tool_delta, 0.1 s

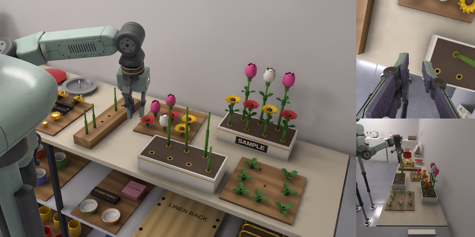R -101 628 985, 3 99 13, 99 -1 -16, 20. Base. Camera 799, 2 55 83, 100 -4 0

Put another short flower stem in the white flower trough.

R538464508501500500500
